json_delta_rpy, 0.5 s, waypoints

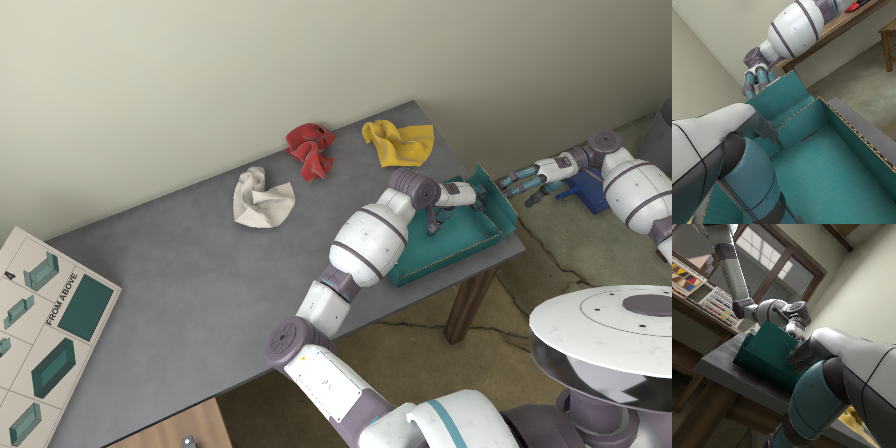R 707 -312 767, -1 68 -73, -1 73 68, 119, tips 21 -14 152, 30 132 153, 6 130 155. L 699 -132 767, 2 -13 -99, -16 98 -13, 119, tips 23 19 150, 29 -129 154, 6 -134 152. Base. Camera 47 354 2007, 51 -12 -85, -29 -96 -4

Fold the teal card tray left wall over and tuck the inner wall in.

{"right": {"position": {"x": 0.8, "y": 0.0, "z": -1.0}, "rotation": {"roll": 0.3, "pitch": 0.5, "yaw": 0.0}, "thumb": {"thumb_x": 0.1, "thumb_y": 0.9, "thumb_z": 0.6}, "index": {"index_x": 0.4, "index_y": 1.3, "index_z": -0.3}, "middle": {"middle_x": 0.1, "middle_y": 0.1, "middle_z": -0.1}}, "left": {"position": {"x": -1.1, "y": 2.6, "z": 1.0}, "rotation": {"roll": -11.1, "pitch": -2.1, "yaw": -0.2}, "thumb": {"thumb_x": -0.8, "thumb_y": -1.9, "thumb_z": 0.5}, "index": {"index_x": 0.2, "index_y": -4.6, "index_z": -1.9}, "middle": {"middle_x": 0.1, "middle_y": 0.5, "middle_z": -0.2}}, "base": {"forward": 0.0, "left": 0.2, "turn_left": 0.0}}
